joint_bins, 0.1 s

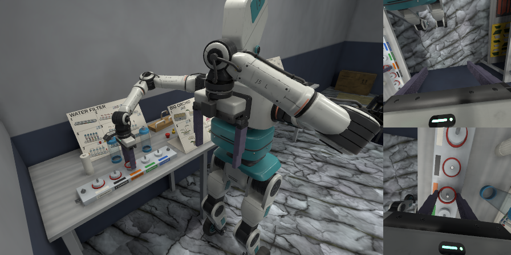R joints 94 61 -112 96 -90 72 34, 461 -360 865, 0 0 -100, 0 -100 0, 58. L joints 110 37 -73 98 112 -116 69, 406 170 1186, 0 0 -100, 0 100 0, 128. Torso joints 388. Base. Camera 759 475 1516, -57 -66 -48, -75 66 -2

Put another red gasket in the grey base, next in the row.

127 128 128 127 128 127 128 109 128 128 128 128 128 128 128 255 128 128 128 128
